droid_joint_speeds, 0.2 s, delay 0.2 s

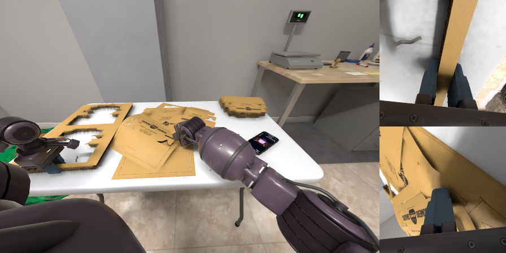R joints 107 -2 -66 64 -133 50 -75, 630 396 17, 20 67 -72, -22 -68 -70, 0. L joints -35 33 58 127 73 -83 -64, 208 604 17, 0 0 -100, -68 -73 0, 18. Torso joints 62. Camera 332 58 415, 59 54 -60, 68 -74 0

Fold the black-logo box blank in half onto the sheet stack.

[0.00, 0.00, 0.00, 0.00, 0.00, 0.00, 0.00, 1.00, 0.00, 0.00, 0.00, 0.00, 0.00, 0.00, 0.00, 0.85, 0.000]
